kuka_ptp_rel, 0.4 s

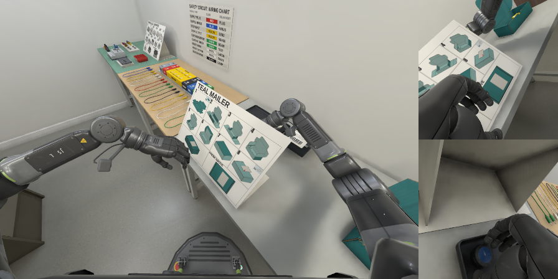R joints 53 36 -40 78 85 -83 -56, 520 -197 878, 0 0 -100, 14 99 0, 44, tips 15 18 124, 21 76 126, 4 77 125, -13 77 122, -28 79 109. L joints 61 62 -62 122 -69 55 137, 342 114 966, 0 -26 -96, 0 96 -26, 38, tips 15 -20 124, 21 -73 125, 4 -73 125, -12 -73 121, -28 -75 109. Torso joints 294. Base. Camera 92 1 1383, 67 1 -75, 1 -100 0

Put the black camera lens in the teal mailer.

R: PTP_REL {A1 -0.04, A2 0.03, A3 0.00, A4 0.11, A5 0.00, A6 0.01, A7 0.07}
R: GRIP(33.3)
R: SET_thumb({thumb_x 0.0, thumb_y 4.6, thumb_z -0.1})
R: SET_index({index_x -0.1, index_y -5.7, index_z 0.5})
R: SET_middle({middle_x 0.0, middle_y -5.0, middle_z 0.4})
R: SET_ring({ring_x 0.0, ring_y -4.8, ring_z 0.0})
R: SET_little({little_x -0.1, little_y -5.8, little_z 0.0})
